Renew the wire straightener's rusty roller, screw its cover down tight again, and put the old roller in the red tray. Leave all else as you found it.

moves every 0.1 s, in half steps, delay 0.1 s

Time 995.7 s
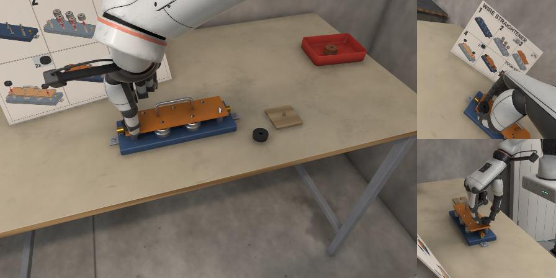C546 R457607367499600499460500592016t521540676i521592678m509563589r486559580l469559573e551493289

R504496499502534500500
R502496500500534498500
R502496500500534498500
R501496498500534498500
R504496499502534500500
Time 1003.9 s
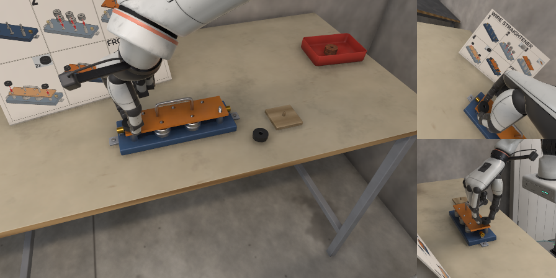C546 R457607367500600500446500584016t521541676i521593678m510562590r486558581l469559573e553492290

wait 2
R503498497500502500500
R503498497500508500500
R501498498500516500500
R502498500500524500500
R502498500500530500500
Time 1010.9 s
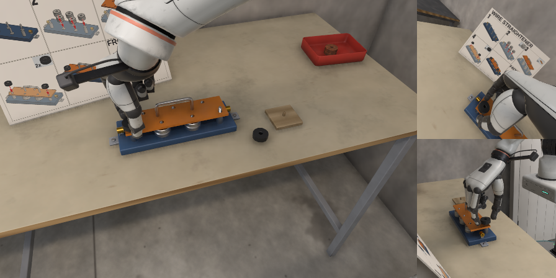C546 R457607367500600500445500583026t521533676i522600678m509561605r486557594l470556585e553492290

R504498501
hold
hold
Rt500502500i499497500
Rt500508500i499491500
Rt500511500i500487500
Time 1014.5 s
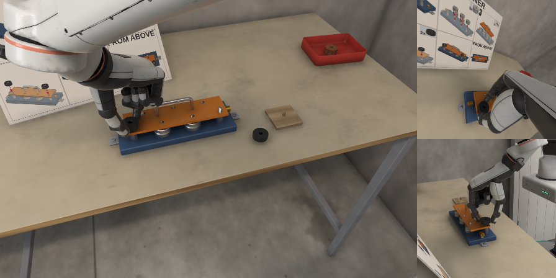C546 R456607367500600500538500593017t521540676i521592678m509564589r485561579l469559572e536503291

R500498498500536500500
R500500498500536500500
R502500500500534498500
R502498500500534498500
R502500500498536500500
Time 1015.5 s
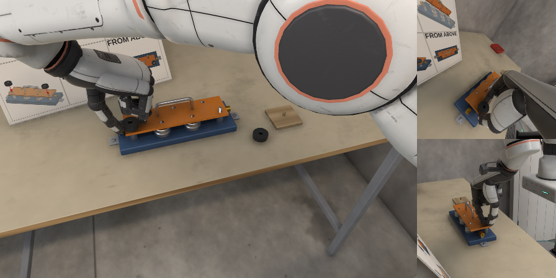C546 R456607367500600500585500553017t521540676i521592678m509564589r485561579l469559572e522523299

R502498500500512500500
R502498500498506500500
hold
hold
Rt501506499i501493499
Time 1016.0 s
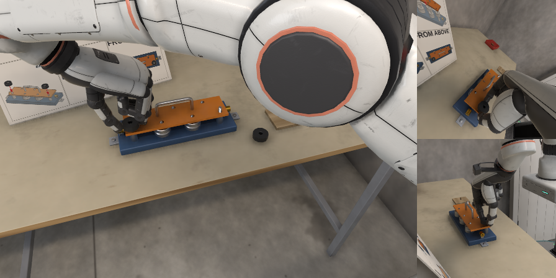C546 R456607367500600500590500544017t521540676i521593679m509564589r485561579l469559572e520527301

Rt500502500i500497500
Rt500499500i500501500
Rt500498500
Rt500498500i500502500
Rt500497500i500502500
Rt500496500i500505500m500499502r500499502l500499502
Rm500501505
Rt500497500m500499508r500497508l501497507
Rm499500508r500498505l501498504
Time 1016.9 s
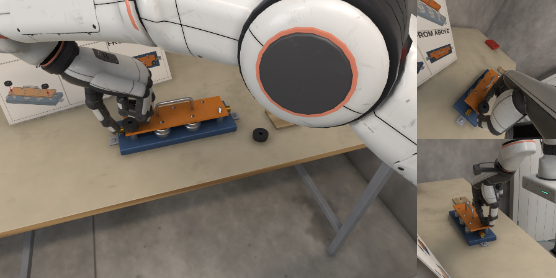C546 R456608367500600500590500544026t521535676i521599678m509564593r486560582l468558574e520527301

Rt501499500m499501506r501496506l501498508
R502498500500496500500m500500503r501498505
R502498500500488500500m500500503r500498504l501499506
R504498499500478500500m500500503r500500503
R504498499500470500500m500500503r500501502
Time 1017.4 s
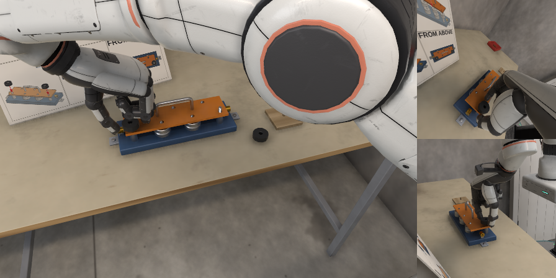C546 R456608367500600500588500547027t521534676i521600678m509563600r486556591l469555583e520526300

R503498497502462501500m500500503r500501502
R501496498502456501500
R501494498500454500500m500499502
R501496498500454500500
R504498499500454502500r500501501
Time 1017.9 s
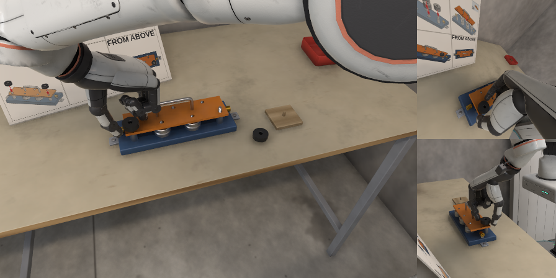C546 R456608367500600499562500578026t521534676i521600678m509562605r486556593l470555585e527513295

R504496499500454502500
R504494499500456502500
R502496500500456502500
R502496500502454501500
R504496499502454501500
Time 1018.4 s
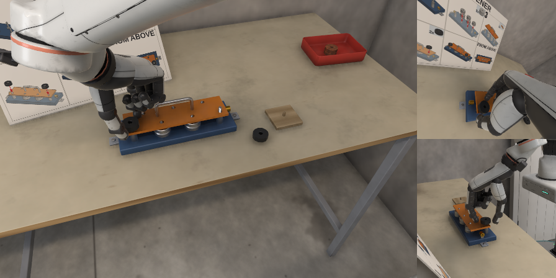C546 R456608367500600499523501597026t521534676i521600678m509562605r486557594l470555585e537502291

R504496499500454502500
R504498499500454502500
R504498499500454502500
R504496499499456502500
R504494501499456502500
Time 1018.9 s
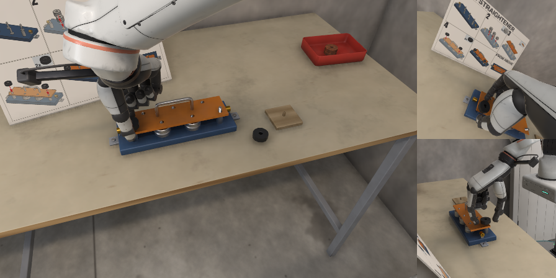C546 R457608366501600500483500599026t521534676i521600678m509562605r486557594l470555585e546495289

R502496501500456502500
R504496501500458502500
R504496499499464502500
R502496501499476502500
R502498501500486502500
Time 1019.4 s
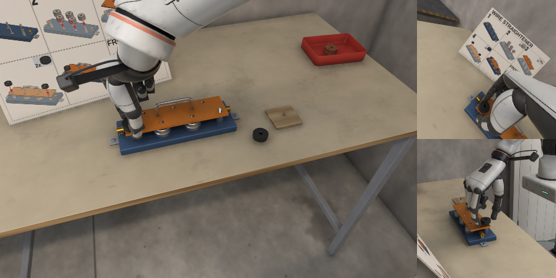C546 R457608366500600500445500583026t521534676i521600678m509562605r486557594l470555585e552492290

R502498501
hold
hold
Rt500502500i500495499
Rt500507500i500490499
Rt500511500i501487500
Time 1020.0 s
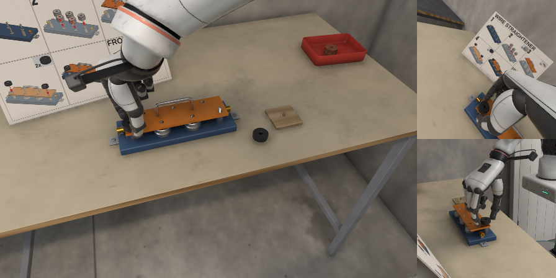C546 R457608367500600500441500581026t521534676i521600678m509562605r486557594l470555585e553492290

Rt500510500i501489500
Rt500498500i500499499
Rt500502499i500496498m500500499r500500498l500501499
Rt501506498i501492497m500500495r500500496l501500496
Rt501508498i501490498r500500496l501501496
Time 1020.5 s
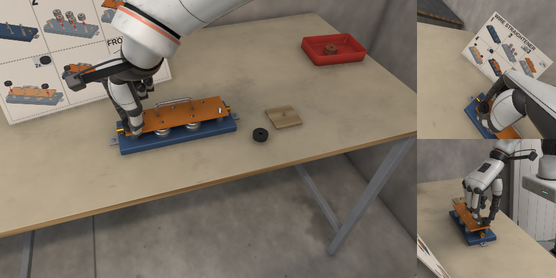C546 R457608367500600500441500581017t521539677i522593678m509562605r486557594l470555585e553492290

Rm500500495r500500496l501501496
Rt500509498i501490498m500500496r499500496l501501496
Rm500500496r499500496
Rm500500496r500501496l500501497
Rt501508498m500500496r500501496l500501497
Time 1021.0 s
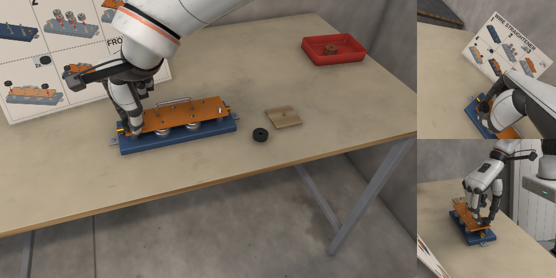C546 R457608367500600500441500581015t521541676i521592678m509562597r486557587l470557578e553492290

Rm500500496r500501496l500501497
R504498499500502500500m500500496r500501496l500501497
R504498499500508500500
R503498497498516500500m500501497r499502498l500501498
R503498497500524500500
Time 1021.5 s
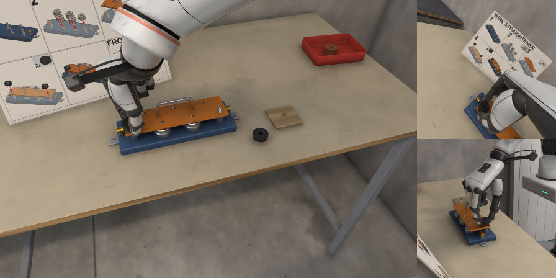C546 R457608367500600500444500583015t522541676i521592678m510562591r486558581l469559573e553492290

R503498497500530498500
R501498498500534498500m499501499r500502499
R501498498500536500500
R503498497502536500500
R503498497501536498500
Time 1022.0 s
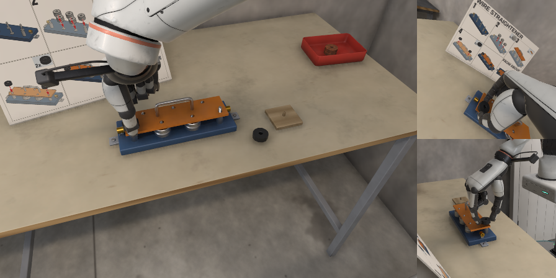C546 R457608367499600499468500595016t521541676i521592678m509564589r486561580l469559572e549494289

R501500498500536498500
R501498498500536500500
R503498497500536500500
R501498498500536498500
R501498498500536498500
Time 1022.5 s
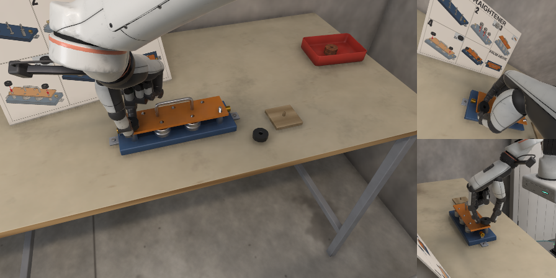C546 R457608367499600500502500600016t522541676i521592678m509564588r486561579l469559572e543497289

R501498498500534498500
R501498498500534498500
R501498498500536498500
R503498497500536500500
R503498497498536500500
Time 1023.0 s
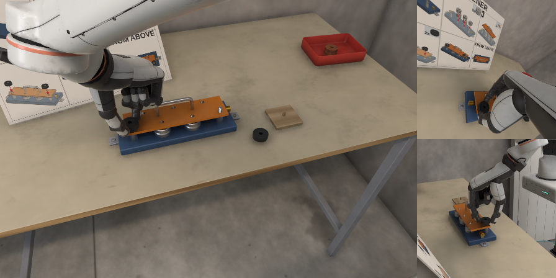C546 R456608367500600500535500594016t522541676i521592678m509564588r486561579l469559572e535504291

R503498497498536500500
R502500500500534498500
R501498498500534498500
R501498498498536500500
R502498500498536500500
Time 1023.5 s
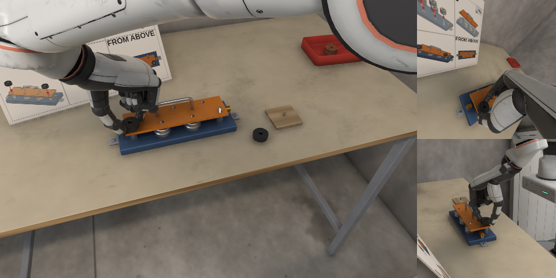C546 R456608367500600501564500577016t522541676i521592678m509564588r486561579l469559572e528512294

R502498500500534498500
R502498500500534500500t499507499i501489497
R504498499498530500500
R504498499498526500500
R501500498500520500500
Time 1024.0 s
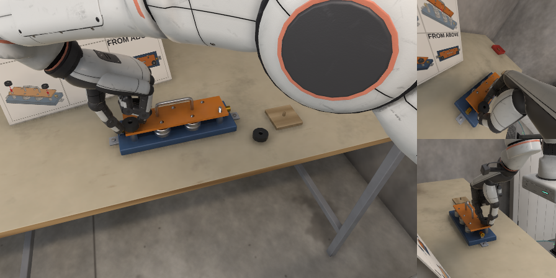C546 R456608367500600500585500553016t521540676i521591678m509564588r486561579l469559572e522523299

R501500498500512500500
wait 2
Rt501506498i501492498
Rt500502500i500497500
Rt500499500i500501500
Rt500499500i500501500
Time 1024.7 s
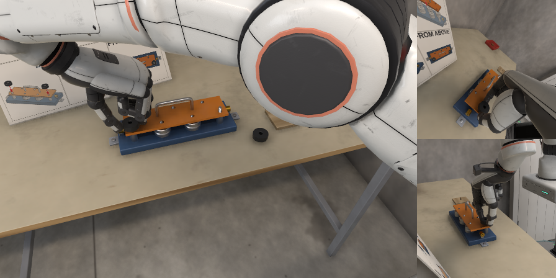C546 R456608368500600500590500544016t521540676i521592678m509564588r486561579l469559572e520527300

Rt500498500i500502500
Rt500497500i500502500
Rt500494500i500505500m500499502r500499502l500499502
Ri500505499m500500503r500500505
Rm500498510r500498505l501497507
Ri500501500m500501510r500497509l501499504
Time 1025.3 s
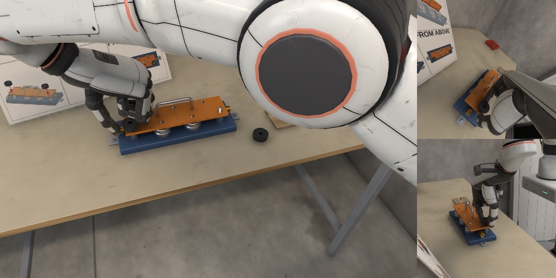C546 R456608367500600500590500544026t521534676i521598678m509563590r486560582l469558574e520527300

Rm500500509l502497505
R502498500500496500500m500501505r499501505l501498504
R502498500500490500500r500500503l501498504
R504496499500478500500t501500500m500500503r500500503
R504494499500468500500r500499502l500501502
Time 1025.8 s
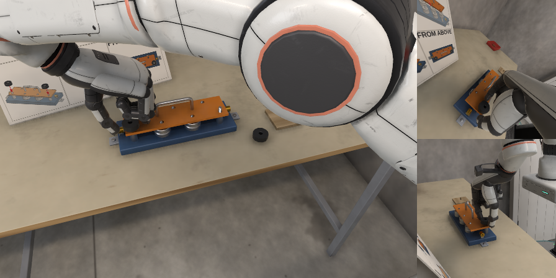C546 R456608367500600500588500547027t521533676i521600678m509563602r486558591l470554582e520526300

R503494497500462500500
R501496498500458502500m500499502l500501502
R501496498500456502500
R504496499500454502500
R504496499500454502500
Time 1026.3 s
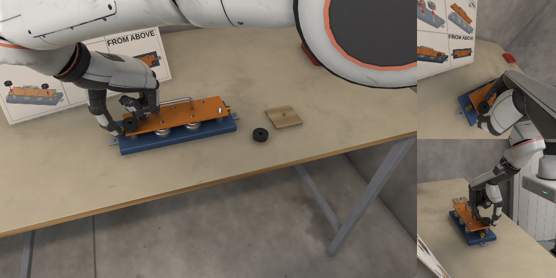C546 R456608367500600499566500575027t521533676i521600678m509562605r486557593l470555585e527513295

R504496499500454502500
R504496499502454501500
R503496497502454501500
R503496497500456502500
R502496500500454502500
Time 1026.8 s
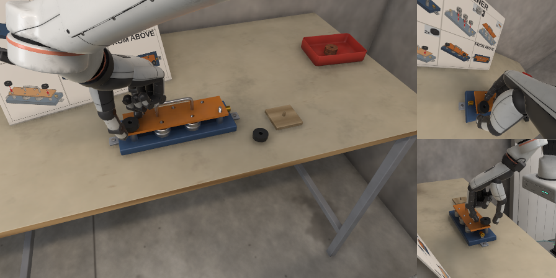C546 R456608367500600500531500595027t521533676i521600678m509562605r486557593l470555585e537502291

R502496501500456502500
R504496501500454502500
R504496499500454502500
R502496500500454502500
R502496501500456502500
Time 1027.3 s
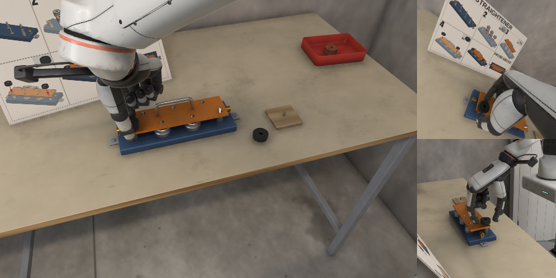C546 R457608367500600500487500599027t521533676i521600678m509562605r486557593l470555585e546495289

R502496501499456502500
R504496499499460502500
R504498501500464502500
R504496501500476502500
R502496501499486502500
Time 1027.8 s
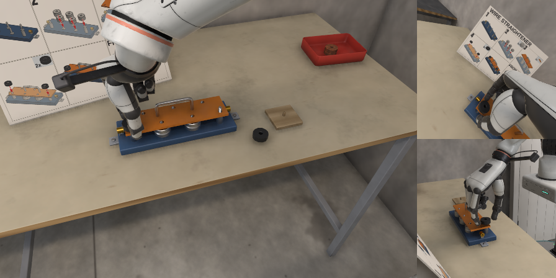C546 R457608366500600500447500585027t521533676i521600678m509562605r486557593l470555585e552492290

hold
R502498501500498500500
hold
Rt500502500i500497500
Rt500508500i500491500
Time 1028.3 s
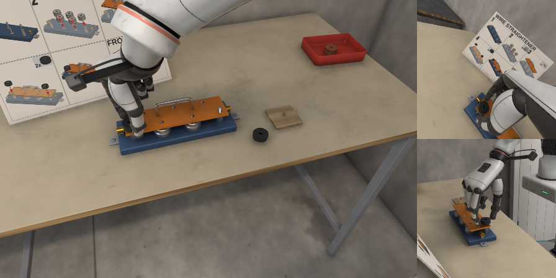C546 R457607367500600500441500581027t521533676i521600678m509562605r486557593l470555585e553492290

Rt500511500i501488500
Rt500511500i501488500
Rt500499500i500498499
Rt500502499i500495498m500500498r500500499l501500498
Rt501507498i501491497m500499495r500500496l501501496
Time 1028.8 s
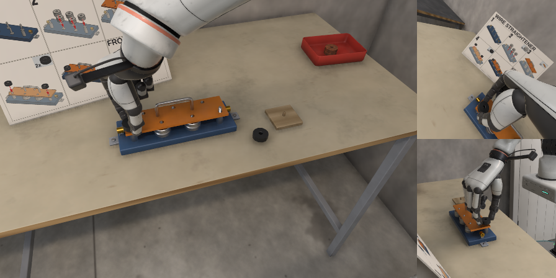C546 R457607367500600500441500581016t522540677i522593679m509562605r486557593l470555585e553492290

R503498497t500509497i501489497
Rt500510498i501488497m500500495r500500496l501501496
Rm500500495r500500496l501501497
Ri502488497r500501496l501501497
Rm500500496r500501496l500501497
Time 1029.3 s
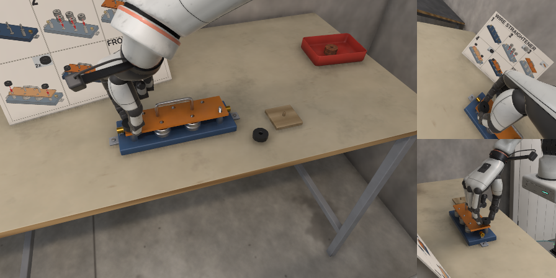C546 R457607367500600500441500581015t521541676i521592678m509562598r486557588l470557579e553492290

Rm500500496r500501496l500501497
hold
R504498499500504500500m500500496r500501496l500501497
R503498497500508500500
R501498498500516500500m500501497r499501497l500501497
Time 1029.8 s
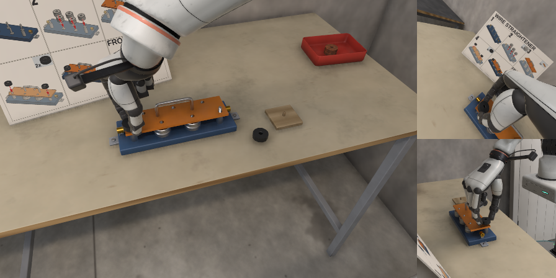C546 R457607367500600500442500582015t521541676i522592678m510561593r486559582l469558575e553492290

R501498498500524500500
R503498497500530500500t502508498m500502499r499502499
R502498500500534500500
R502498500500536500500
R501498498502536500500
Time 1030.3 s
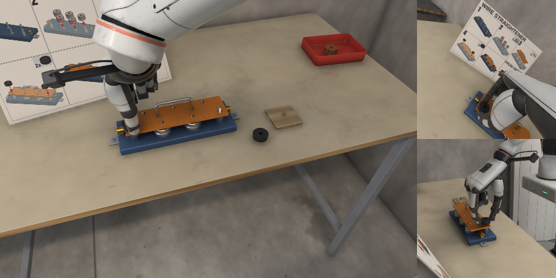C546 R457608367499600499462500593016t520541676i522592678m510563589r485560580l469559572e550493289

R501498498501536498500
R502498500500536498500
R501498498500536498500
R501498498500536500500
R501498498502536500500t503509498
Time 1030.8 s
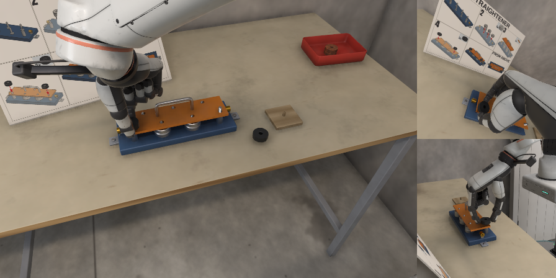C546 R456608367499600499495501600016t520541676i522592678m510564589r485561580l469559572e544497289

R501498498500536498500
R501498498500536498500
R501498498500536498500
R501498498500536498500
R501498498500536500500
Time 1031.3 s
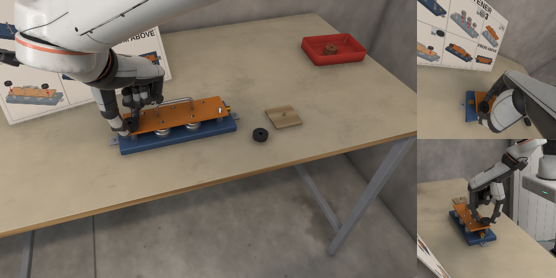C546 R456608367500600500529500596016t521541676i522592678m510564589r485561580l469559572e537502291

R501498498500534500500
R501498498500534498500
R501498498500536498500
R501498498500536500500
R501498498500536500500
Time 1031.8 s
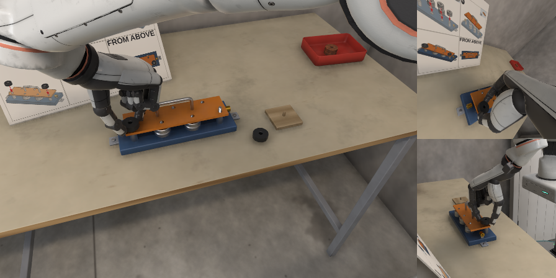C546 R456608367500600500559500581016t522541676i522592678m510564589r485561580l469559572e529510294

R502498500500536500500
R502498500498536500500
R502498500498534500500
R502498500500530500500
R501498498500528500500
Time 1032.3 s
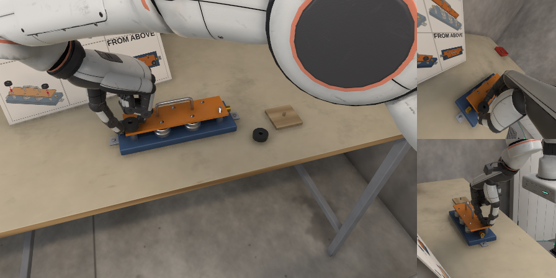C546 R456608367499600500582500557016t522541676i522592678m510564589r485561580l469559572e523521298

R501498498498520500500
R501498498498512499500
hold
hold
hold
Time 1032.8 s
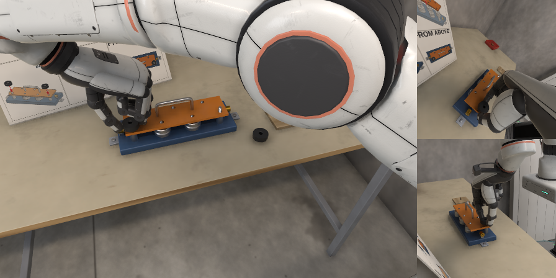C546 R456608367500600500590500543016t522541676i522592678m510564589r485561580l469559572e520528301

Rt501507498i501491498
Rt500502499i500497499
Rt500499500i500501500
Rt500499500i500501500
Rt500498500i500502500
R504498499t500497500i500502500
Rt500494500i500506500m500499502r500499502l500499502
Ri500505500m500499508r500498506
Rm499499508r500498505l501497507
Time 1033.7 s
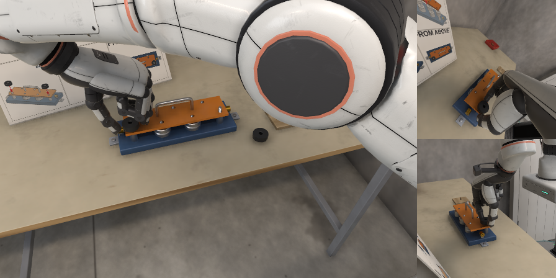C546 R456608367500600499590500544024t522535676i522598678m510563591r485560581l468559573e520528301

R502498500m499500509r500498509l501499504
Ri500499500m500500508l501498507
R502498500500496502500m500498505r500499507l501499506
R502498500500490502500m500500503r500500503l501499505
R502496500502478500500m500500502r500500502
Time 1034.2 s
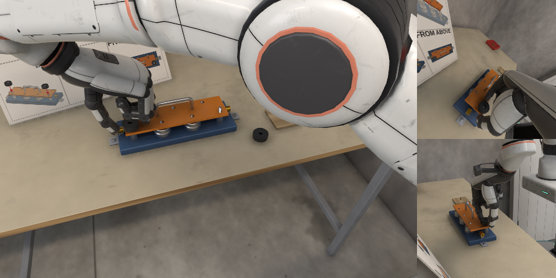C546 R456608367500600499589501546026t522533676i522600678m509561603r486557592l469556583e520527300

R502496500502468500500l501500501
R503496497500462500500
R503496497500458502500
R504496499500456502500l500500501
R503496497500454502500
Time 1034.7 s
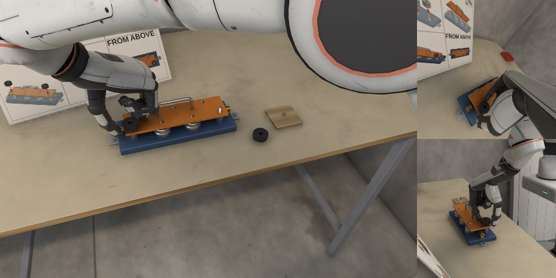C546 R456608367500600500572500570026t522533676i522600678m509561605r486557594l470556584e525516296

R504496499500454502500
R503496497500454502500
R504496499502454501500
R502496500502454501500
R502496500500456502500
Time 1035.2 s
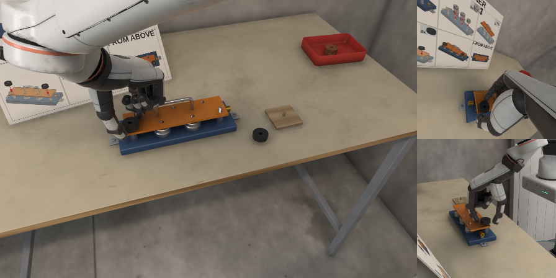C546 R456608367500600500531500595026t522533676i522600678m509561605r486557594l470556585e535504291

R504496499500456502500
R504496499500454502500
R504496499500454502500
R502496501500456502500
R502496500500454502500
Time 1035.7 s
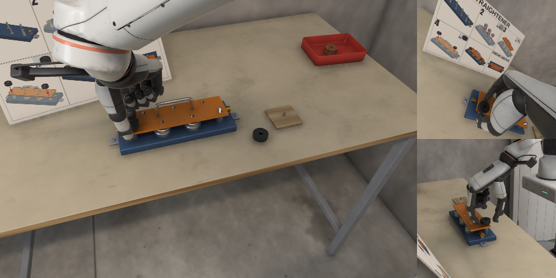C546 R457608366500600500488500599026t522533676i522600678m509561605r486557594l470556585e544496289

R504496499500454502500
R504496499500456502500
R504496501499460502500
R504496501499464502500
R502496501500476502500
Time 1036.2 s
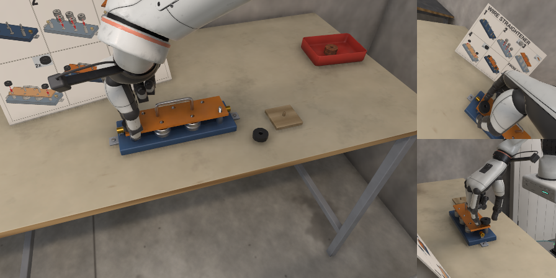C546 R457608366500600500449501586026t522533676i522600678m509561605r486557594l470556585e551493290

R502496501500486502500
hold
R504498501498498500500
hold
R502498500t500501501i500496500
